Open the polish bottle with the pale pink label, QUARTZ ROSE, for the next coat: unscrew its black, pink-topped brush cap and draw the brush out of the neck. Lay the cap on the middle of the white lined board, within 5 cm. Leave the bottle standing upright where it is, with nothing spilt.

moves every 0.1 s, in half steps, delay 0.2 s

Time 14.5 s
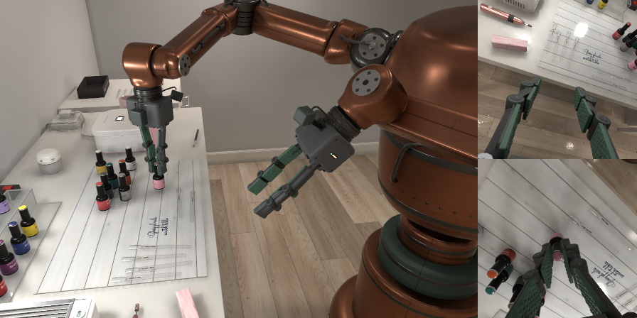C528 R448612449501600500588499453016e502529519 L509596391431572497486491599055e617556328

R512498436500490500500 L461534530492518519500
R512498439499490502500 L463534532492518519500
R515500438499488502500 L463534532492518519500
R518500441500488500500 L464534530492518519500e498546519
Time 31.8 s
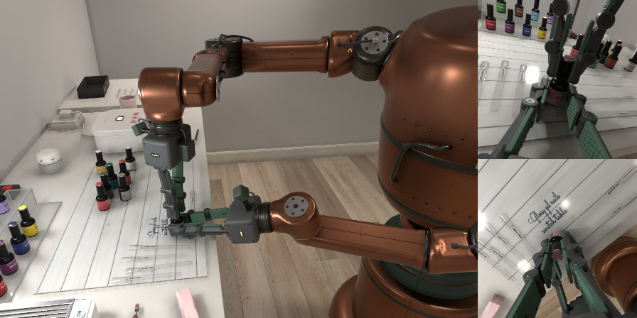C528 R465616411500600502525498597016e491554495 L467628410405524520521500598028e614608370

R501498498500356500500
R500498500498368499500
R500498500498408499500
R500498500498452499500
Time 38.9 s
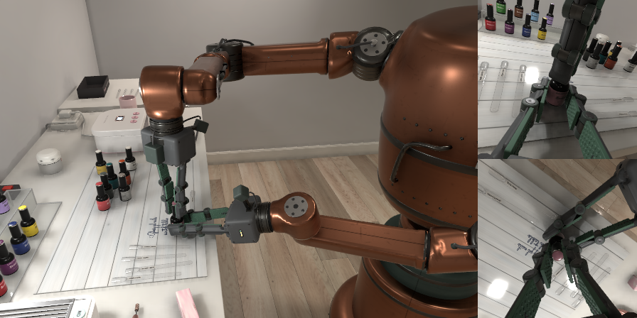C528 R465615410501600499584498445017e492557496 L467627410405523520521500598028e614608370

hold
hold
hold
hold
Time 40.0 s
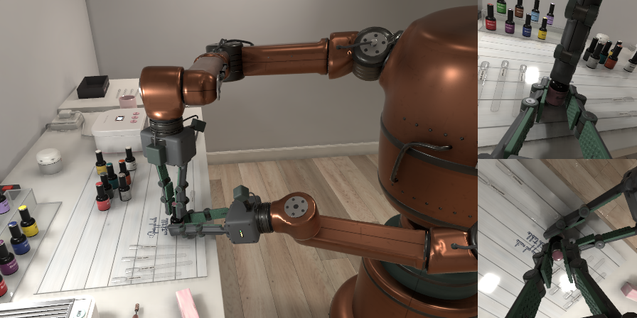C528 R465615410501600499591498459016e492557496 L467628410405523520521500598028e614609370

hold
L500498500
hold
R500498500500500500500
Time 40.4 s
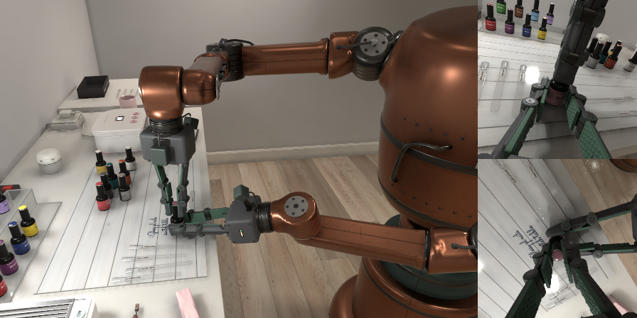C528 R465615410502600500597498478016e492557496 L467627410405523520521501598028e614608370

R502496501
hold
R502496501
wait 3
R501496498
hold
hold
R500494500
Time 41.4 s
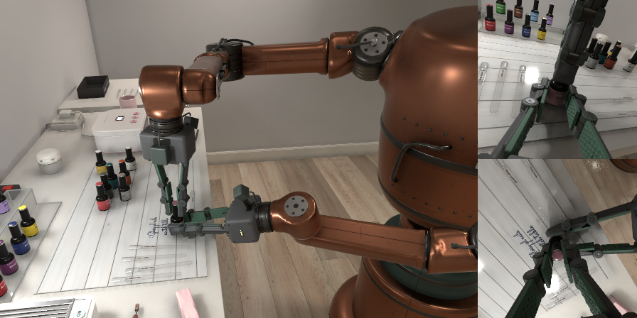C528 R465615410502600500598498478016e492557496 L467627410405523520521500598028e614608370

hold
R502492501
R502500501
L501500498
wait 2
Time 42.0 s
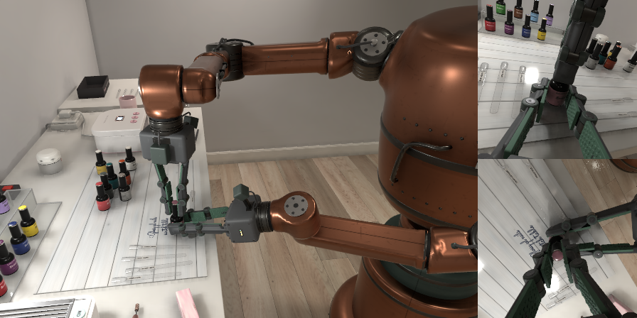C528 R465615410502600500598498478016e492557496 L467627410405523520521500598028e614608370

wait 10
R502500501
hold
hold
R502500501500500500515
R502500501500500500510
hold
hold
hold
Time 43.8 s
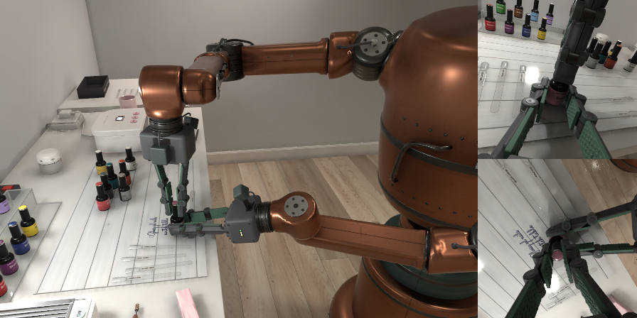C528 R465615410502600499598498478016e492557496 L467627410405523520521501598028e614608370

hold
hold
hold
hold
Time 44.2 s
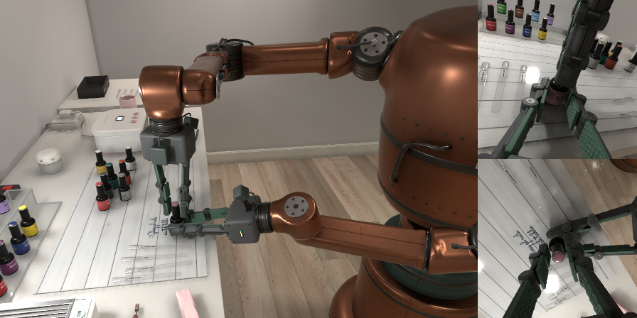C528 R465615411502600500597498478026e492557496 L467627410405523520521500598028e614608370

R501498498500500500474
L502498501
hold
hold
hold
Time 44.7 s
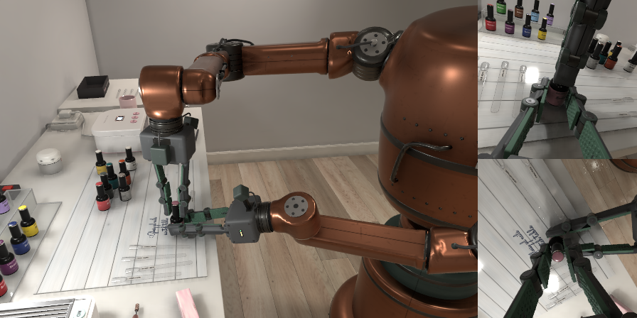C528 R465615410502600500598498478019e492557496 L467627410405523520521500598028e614608370

hold
hold
hold
hold
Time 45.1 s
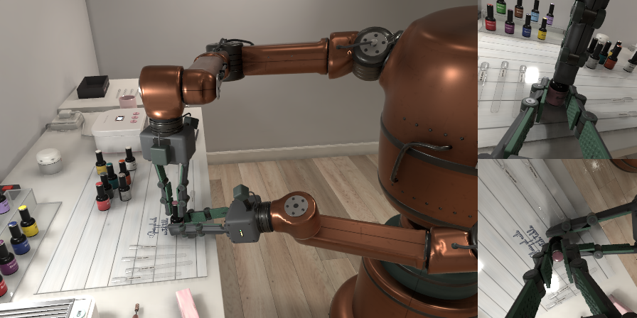C528 R465615410502600500597498478016e492557496 L467627410405523520521500598028e614608369

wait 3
R500500500500494500500
R500500500500478500500
R500500500500462500500
R502498501500450500500
R502498501500448500500
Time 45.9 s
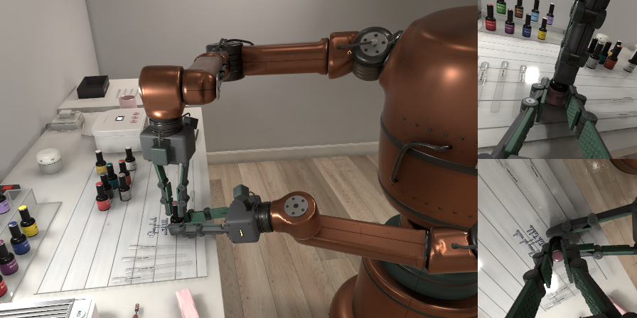C528 R465615410502600500598498481016e492557496 L467627410405523520521500598028e614608370

R503498500499448502500
R501498498499448502500
R501500498499446502500
R500498500500446500500
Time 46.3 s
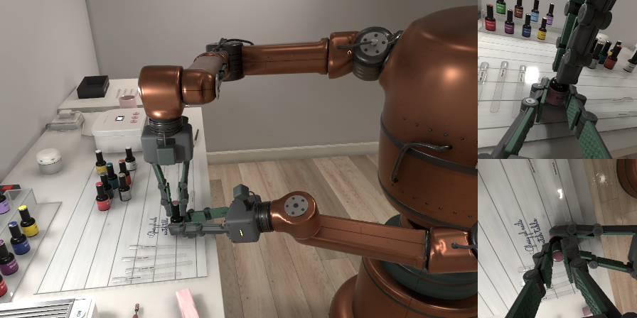C528 R465615411502600500599498511016e492557496 L467627410405523520521501598028e614608370

R500500500500446500500
R500498500500448500500
R501498498497448500500
R501498498497448500500
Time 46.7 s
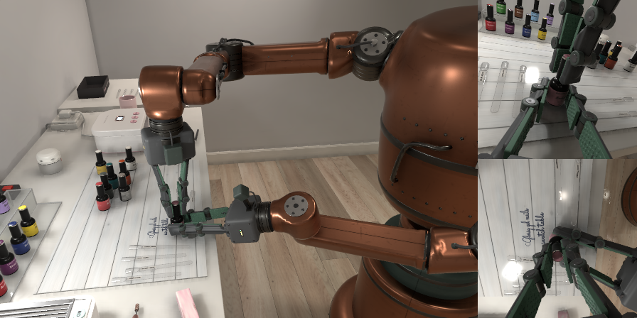C528 R465615411501600501591499541016e491557496 L467627410405523520521501598028e614608370

R503498500497448500500
R502500501500462500500
R502500501500478500500
hold
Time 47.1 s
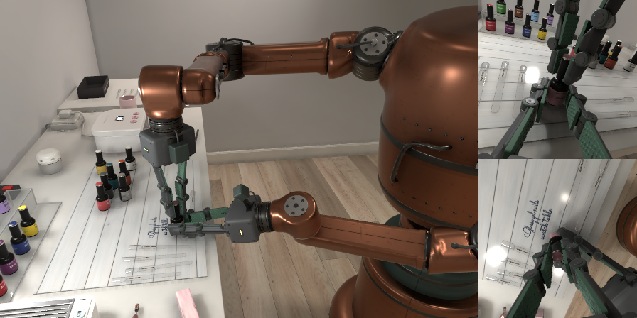C528 R465615411501600501575499567016e492556496 L467627410405523520521501598028e614608369

hold
hold
R501498498498498499500
R501498498498466499500
R501498498499424502500
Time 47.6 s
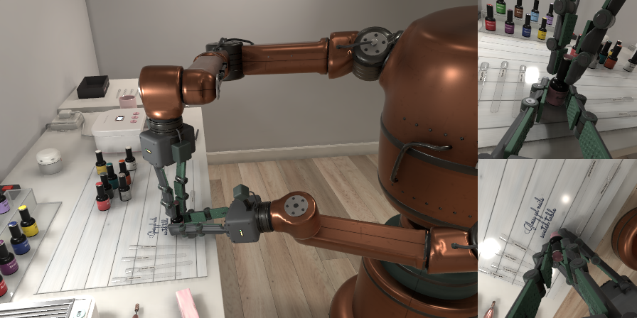C528 R465615411501600501568499574016e491556496 L467627410405523520521501598028e614608370

R501498498499388502500
R500498500499372502500
R500498500497368500500
R500500500497368500500
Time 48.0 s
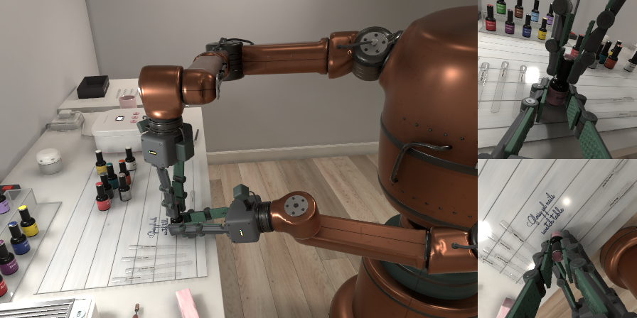C528 R465615411500600501539499592016e491556496 L467627410405523520521501598028e614608369

R502500501499368502500
R502498501499366502500
R503498500499370502500
R503498500500402500500
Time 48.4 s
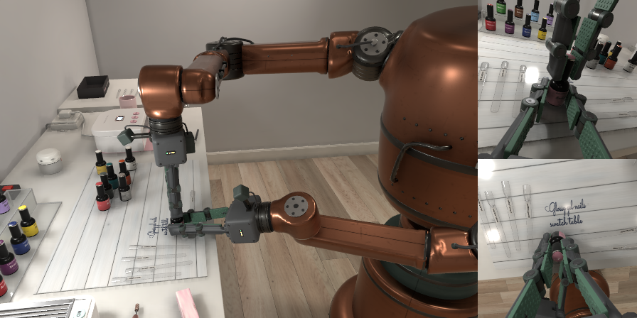C528 R464615410500600500464500593016e492556496 L467627410405523520521500598028e614608370

R501498498500444500500
hold
hold
R502500501
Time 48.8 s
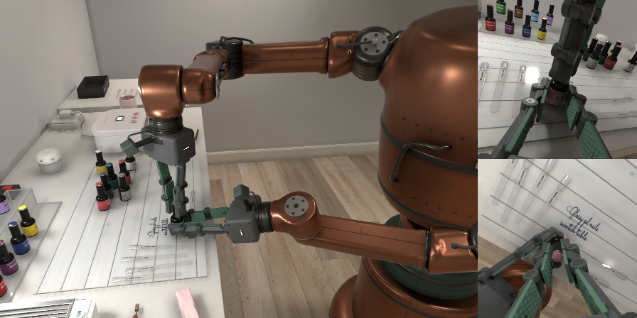C528 R465615410499600499417500556016e491556496 L467627410405523520521500598028e614608370

hold
R500498500
R500494500
hold
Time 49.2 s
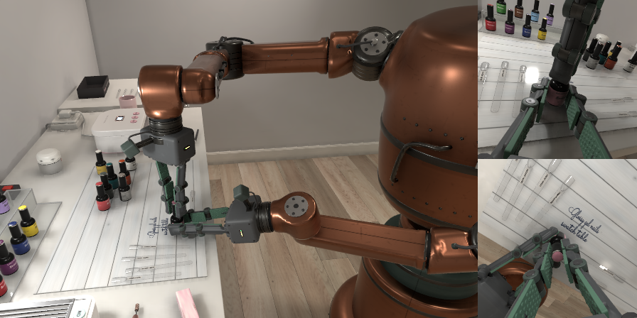C528 R464615410500600499416500554016e491556496 L467627410405523520521500598028e614608370

hold
hold
hold
hold
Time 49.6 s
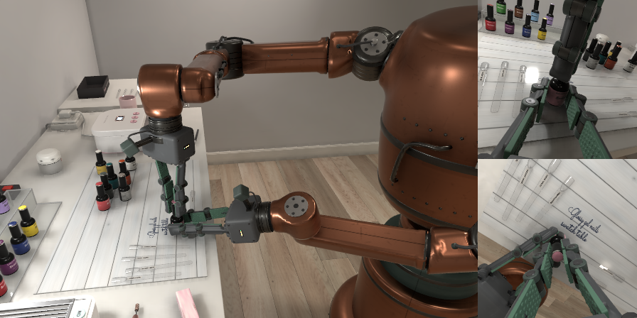C528 R464614410500600499416500554016e491556496 L467627410405523520521500598028e614608370

hold
R503498500
hold
R503496500
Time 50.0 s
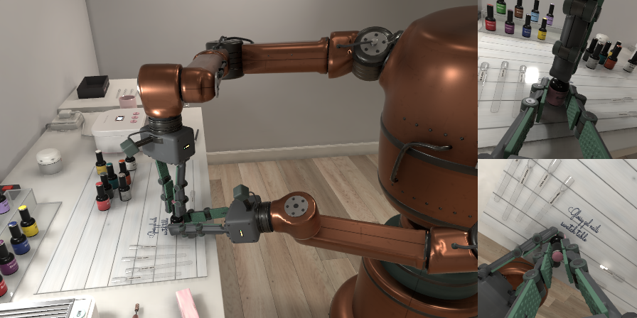C528 R464614410500600499416500554016e491555496 L467627410405523520521500598028e614608370

hold
R500496500
R500496500
hold
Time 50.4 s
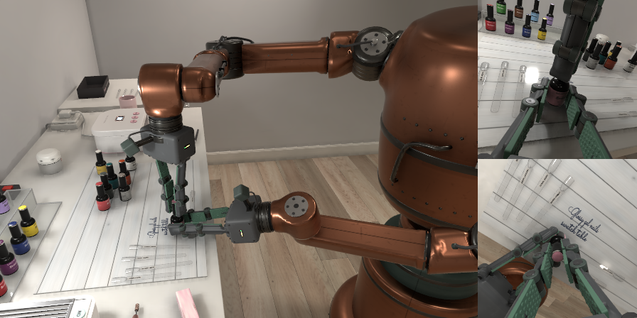C528 R465614410500600499416500554016e491555496 L467627410405523520521500598028e614608370

hold
hold
hold
hold
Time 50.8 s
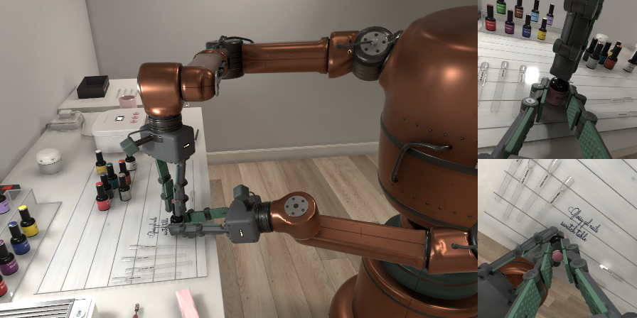C528 R464614410500600499416500554016e491555496 L467627410405523520521500598028e614608370

hold
hold
R501498498
hold
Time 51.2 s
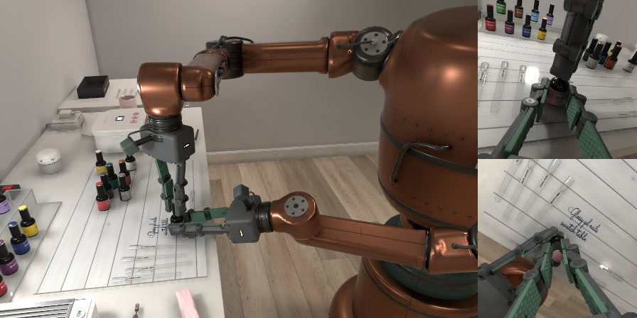C528 R464614410500600499416500554016e491555496 L467627410405523520521500598028e614608370

hold
hold
R502494501
R502490501
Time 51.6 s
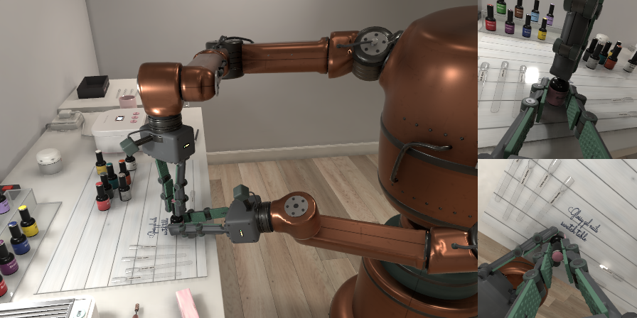C528 R464614410500600499416500554016e491555496 L467627410405523520521500598028e614608370

R500486500
R500484500
R500484500
R500482500
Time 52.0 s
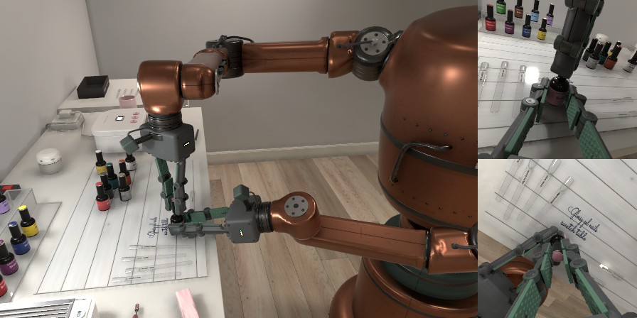C528 R464613410500600499416500554016e491555496 L467627410405523520521500598028e614608370

R503482500
R503484500
R502484501
R500484500
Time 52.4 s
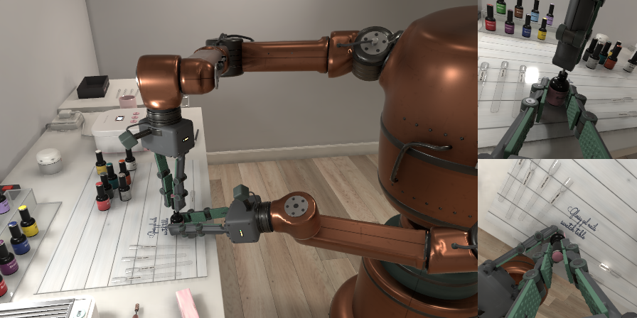C528 R464610410500600499416500554016e491554496 L467627410405523520521500598028e614608370

R500484500
R501484498
R501484498
R501484498
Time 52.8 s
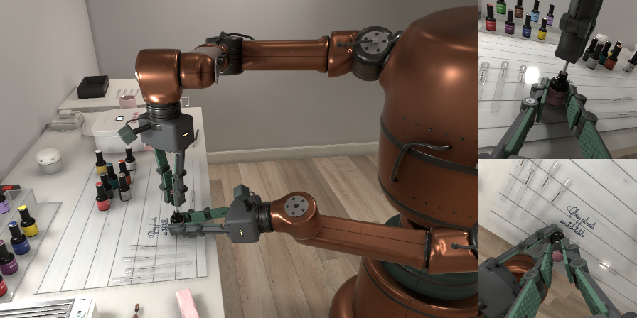C528 R464608410500600499416500554016e491553496 L467627410405523520521500598028e614608370

R503484500
R503484500
R503482500
R500484500
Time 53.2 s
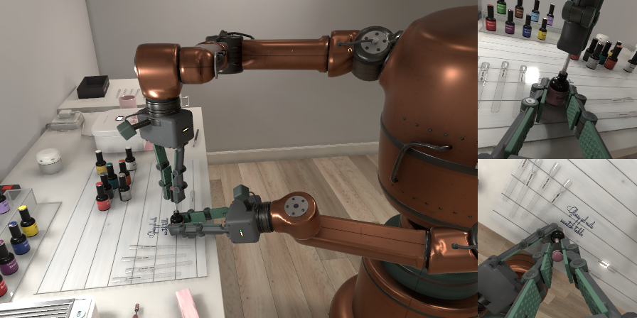C528 R464605410500600499416500554016e491552495 L467627410405523520521500598028e614608370

R500484500
R500486500
R502484501
R502486501
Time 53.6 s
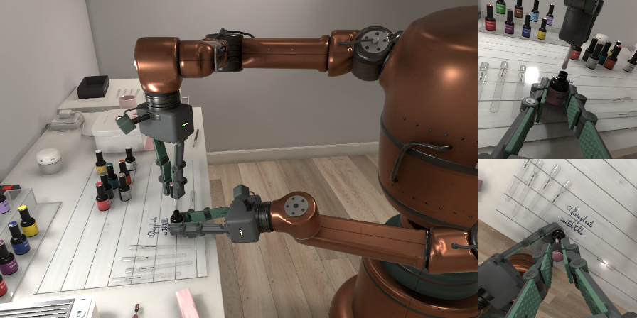C528 R464602410500600499416500554016e491551495 L467627410405523520521500598028e614608370

hold
hold
hold
hold
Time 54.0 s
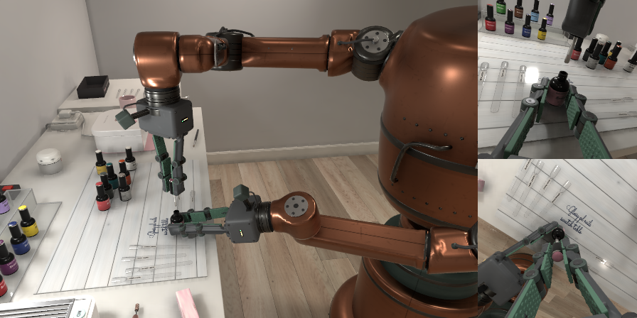C528 R464600410500600499416500554016e491550495 L467627410405523520521500598028e614608370

hold
hold
hold
hold
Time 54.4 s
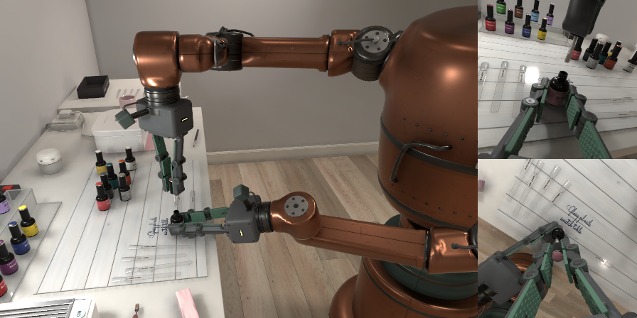C528 R464600410500600499416500554016e491550495 L467627410405523520521500598028e614608370

hold
hold
hold
hold
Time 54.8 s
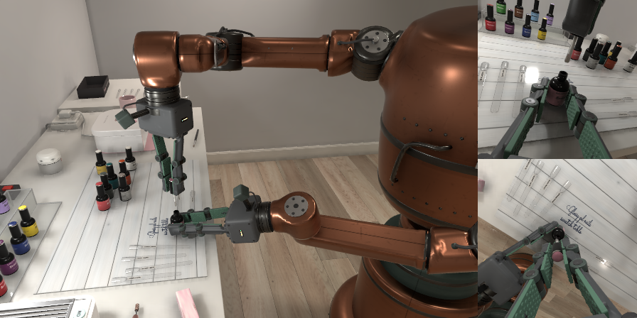C528 R464600410500600499416500554016e491550495 L467627410405523520521500598028e614608370

hold
hold
hold
hold
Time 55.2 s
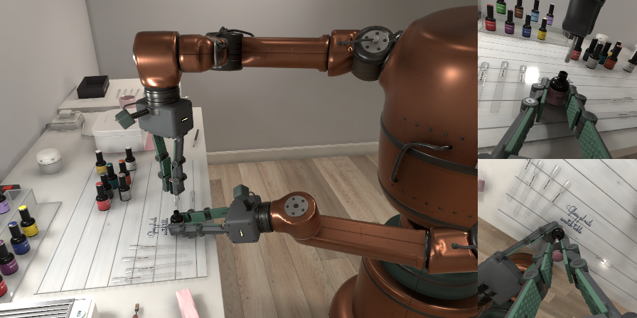C528 R464600410500600499416500554016e491550495 L467627410405523520521500598028e614608370

hold
hold
hold
hold
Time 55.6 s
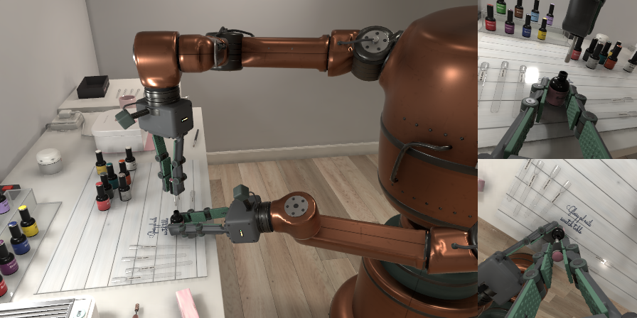C528 R464600410500600499416500554016e491550495 L467627410405523520521500598028e614608370

Re500508497
Re499522494
Re501536493
R499500502
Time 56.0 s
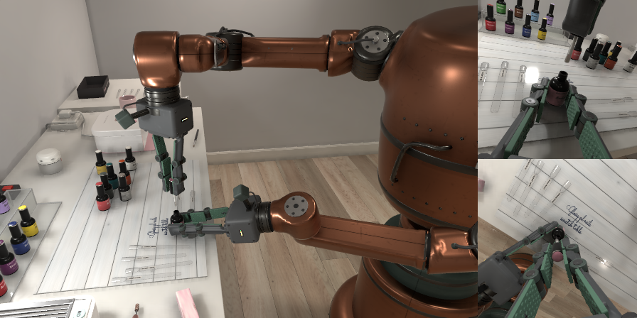C528 R464600410500600499416500554016e491550495 L467627410405523520521500598028e614608370

R496498505498500503500
R491500508492500507500
R485500513486500512500
R478502518479500514500
